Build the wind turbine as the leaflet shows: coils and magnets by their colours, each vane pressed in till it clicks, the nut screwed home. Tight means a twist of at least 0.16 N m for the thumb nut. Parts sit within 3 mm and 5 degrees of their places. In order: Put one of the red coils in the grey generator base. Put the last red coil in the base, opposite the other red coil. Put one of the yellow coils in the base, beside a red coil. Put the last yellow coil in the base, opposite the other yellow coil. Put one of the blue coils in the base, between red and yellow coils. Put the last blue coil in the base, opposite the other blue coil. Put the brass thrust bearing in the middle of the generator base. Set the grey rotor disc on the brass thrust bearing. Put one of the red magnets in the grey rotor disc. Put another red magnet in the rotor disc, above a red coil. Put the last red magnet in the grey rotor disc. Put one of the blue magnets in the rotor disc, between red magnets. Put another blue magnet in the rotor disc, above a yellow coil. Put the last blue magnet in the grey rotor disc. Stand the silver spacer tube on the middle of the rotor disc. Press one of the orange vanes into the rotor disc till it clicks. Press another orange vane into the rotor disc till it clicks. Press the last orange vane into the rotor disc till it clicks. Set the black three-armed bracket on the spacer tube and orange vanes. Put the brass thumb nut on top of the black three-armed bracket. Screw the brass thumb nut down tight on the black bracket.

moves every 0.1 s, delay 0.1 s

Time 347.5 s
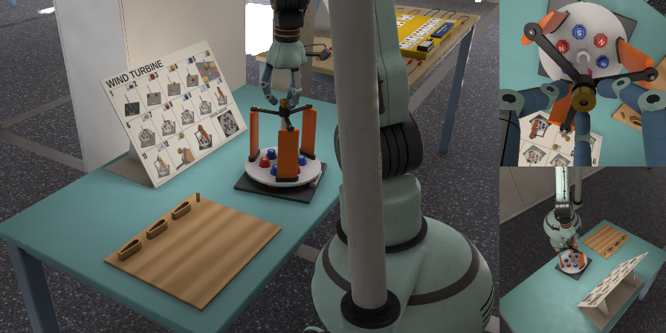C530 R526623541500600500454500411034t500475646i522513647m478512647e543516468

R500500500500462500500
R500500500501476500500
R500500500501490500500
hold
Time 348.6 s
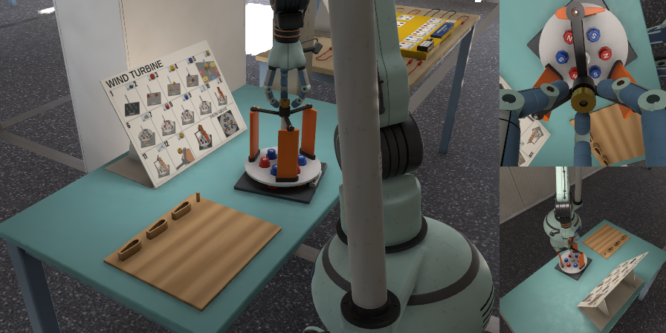C530 R526623541500600500502500400034t500475646i522513647m478512647e543516468

hold
Rt500504500i495497500m504498500
hold
Rt500504500i495497500m504498500
Rt500504500i495497500m504498500
Rt500504500i495497500m504498500
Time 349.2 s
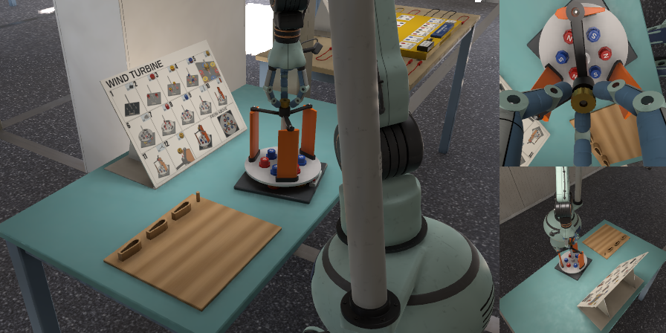C530 R526623541500600500502500400026t500479646i518510647m482510647e543516468

Rt500504501i499500500m501500500
Rt500501500i496498498m503498499
Rt500504497i491495495m508496496
Rt500507496i487493493m512493494
Rt500508496i487493493m512493493
R500500500500506500500m512494494
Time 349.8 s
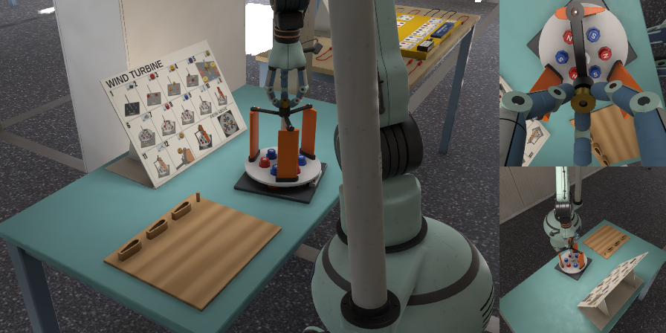C530 R526623541500600500502500400021t500483646i516509647m483509647e543516468

R500499500500517500500t500507497i487494494
R500499500500531500500t500504498i490496496m508496497
R500500500500544500500
R500500500500552500500t500505498
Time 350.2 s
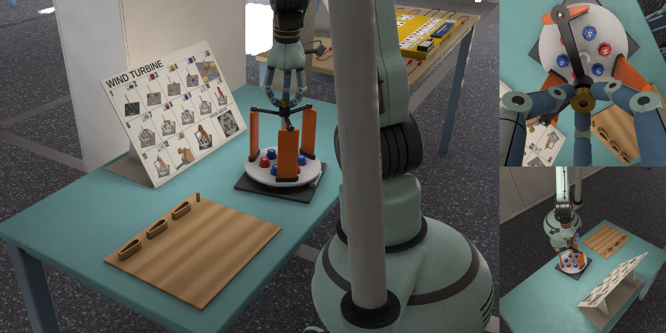C530 R526623541500600500476500403020t500483646i516508647m484509646e543516468

R500499500500555500500t500506497i488496495m510494495
R500499501500554500500t500507497i487495494m511494495
R500500501500554500500m511494494
R500500501500555500500
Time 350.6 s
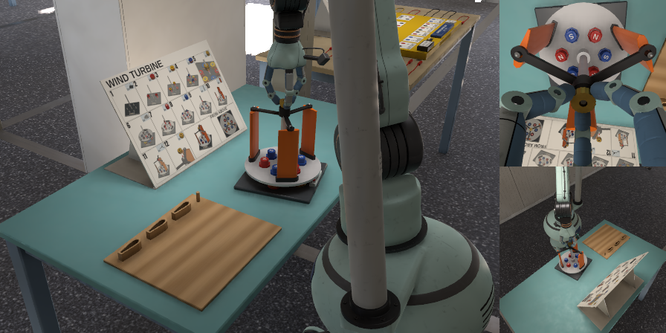C530 R527623541500600500414500450020t500483646i516508647m484509647e543516468

R500499501500554500500i486495494
R500499501500555500500
R500500501500555500500
R500500501500555500500
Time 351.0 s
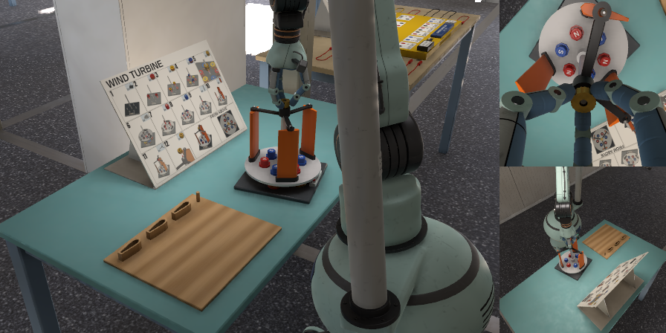C530 R527624540500600500404500529020t500483646i517508647m484509646e543516468

R500499501500554500500i485497494m509493496
R500499501501554500500t500508497i484499494m507490496
R500500501501555500500
R501500501500555500500i484501494m504486495
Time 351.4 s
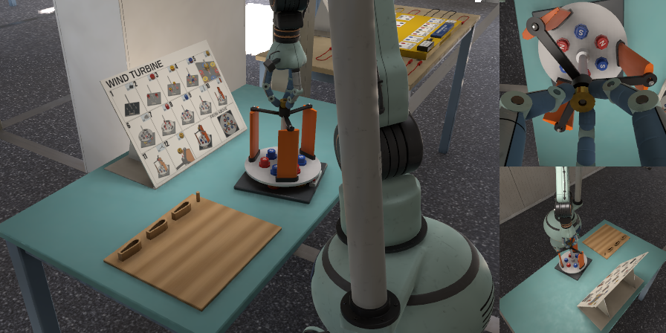C530 R526624540500600500456500590020t500482646i517505647m488513646e543516468

R501500501500554500500i484503494m503484495
R501500501500546500500
R501500500500532500500
R502500499500523500500
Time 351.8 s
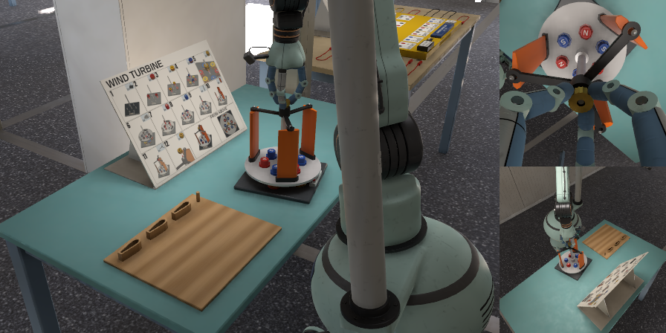C530 R526623541500600500531500595020t500481647i515506646m487512646e543516468

R500500499500490500500t501510495i487501495m503485495
Ri491496496
Rt501511495i492493496m506490496
R500500500m508492495
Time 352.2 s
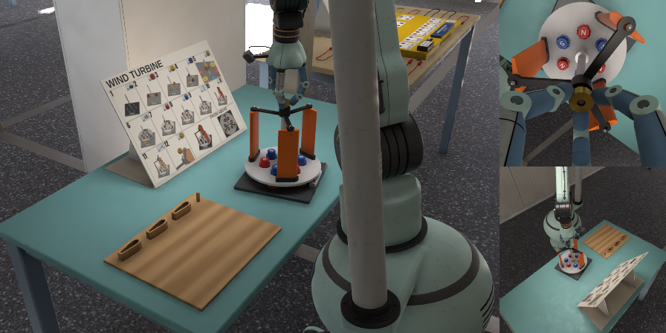C530 R526623541500600500532500595020t500481647i511512646m483507646e543516468

Ri494491496m509493495
Rt500515493i488488493m515490492
Ri489487492m515491492
hold
Rt500516492i489486492m515491492
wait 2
R500500500500502500500i490485492m515492492
R500500500500505500500
R500500500500506500500i490484492
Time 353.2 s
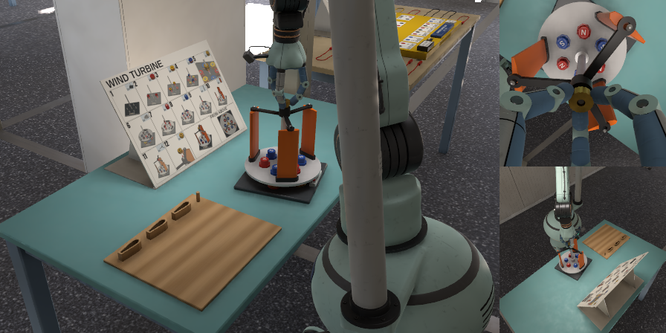C530 R526624541500600500533500594019t500481646i512510646m483506646e543516468

R500500500500505500500
R500500500500505500500
R499500500500505500500
R499500500500505500500
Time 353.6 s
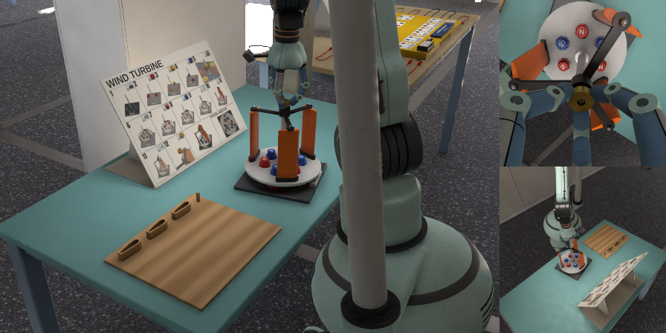C530 R527624541500600500541500591019t500481646i514509646m485507646e543516468

R499500500500505500500t500518491i488483491m514491492
R499500500500505500500t500519490i485482489m516489490
R499500500500506500500t500521488i483481486m518488488
R499500500500506500500t500522488i481481486m519487488
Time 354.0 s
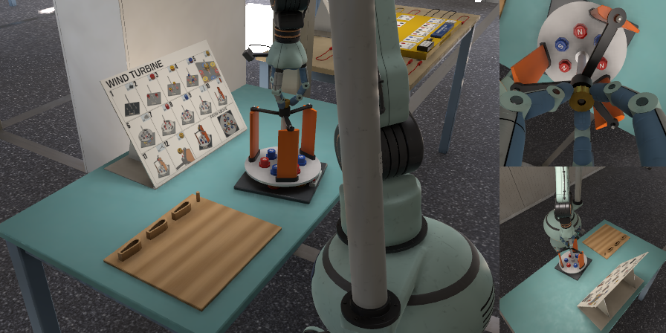C530 R527624541500600500548500588019t500481646i515508647m485508646e543516468

R499500500500505500500t500521488
R499500500500505500500m517486489
R499500500500505500500
R498500500500506500500
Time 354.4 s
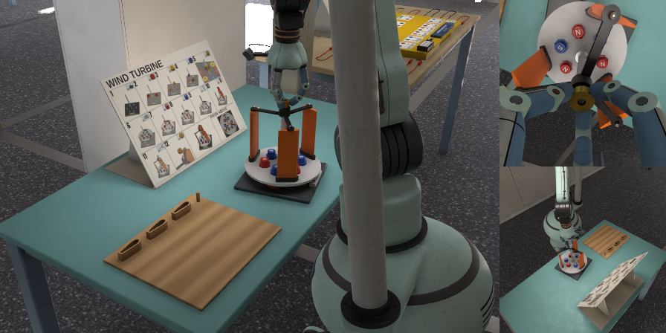C530 R527624541500600500555500584019t500481646i515507647m486509646e543516468

R498500500500506500500
R499500500500505500500t500521489m517484488
R499500500500505500500i482484487
R499500500500505500500
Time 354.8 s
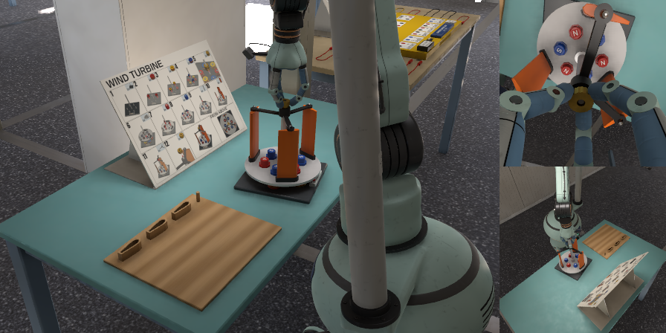C530 R526624541500600500562500579019t500481646i515506646m486509646e543516468

R499500500500505500500
R499500500500505500500i481486487m516482487
R499500500500505500500
R499500500500506500500
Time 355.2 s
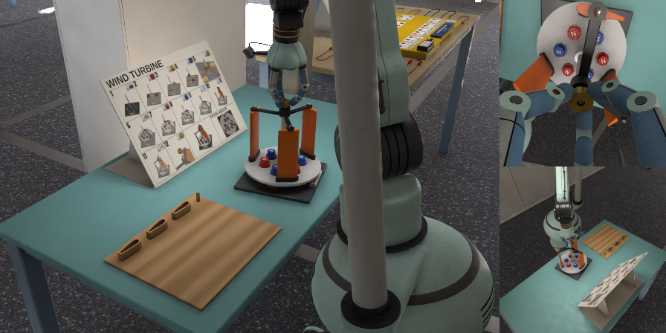C530 R526624541500600500568500574019t500481646i515505646m486510646e543516468

R499500500500506500500
R499500500500505501500i481488488m515480488
R499500500500505501500
R499500500500504500500
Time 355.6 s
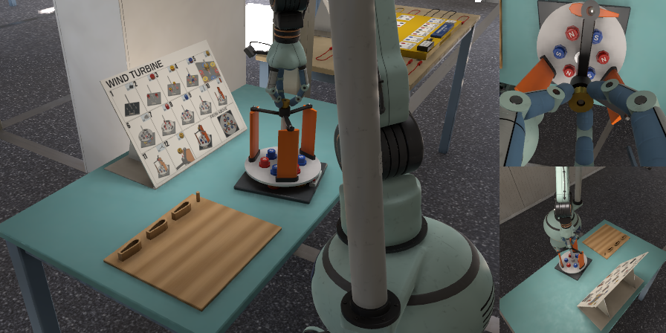C530 R526624541500600500573500568019t500481646i515504646m486510646e543516468

R499500500500503500500i480490488m514478487
hold
R499500500500502500500
R500500500500500500500i480491489m513477487
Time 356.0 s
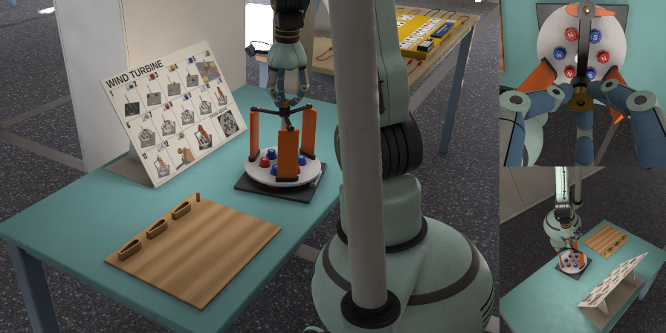C530 R526624541500600500576500565019t500481646i515504646m487511646e543516468

hold
Ri480492489m512476487
hold
hold
R500500500500502500500t501527484i476491486m516474484
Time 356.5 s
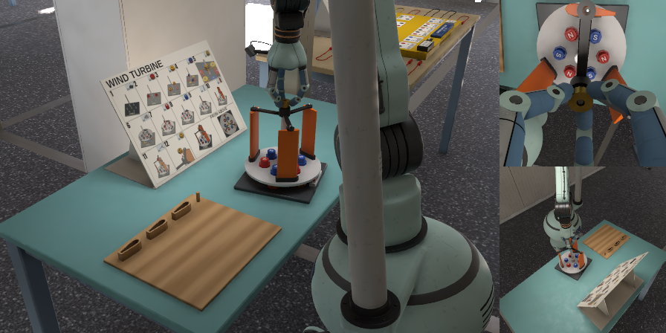C530 R526624541500600500575500566019t500481646i515504646m486510646e543516468

R500500500500504500500t501529482i474489483m519473481
R500500500500505500500t501527484i473489483m519472480
R500500500500505500500t501527484i473490483m519471480
R500500500500505500500t501527484
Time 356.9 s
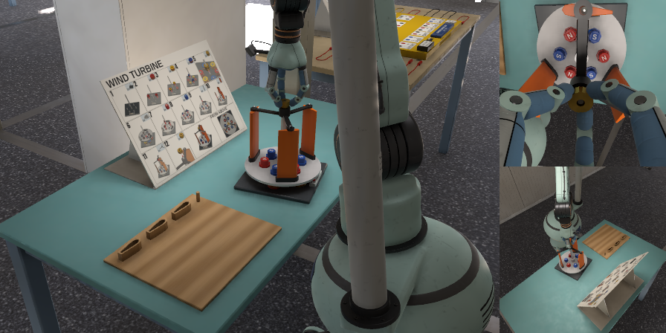C530 R527624541500600500578500562018t500481646i515504646m487510646e543516468

R500500500500504500500
R500500500500503500500t501527484i473491484m518470480
R500500500500503500500
hold
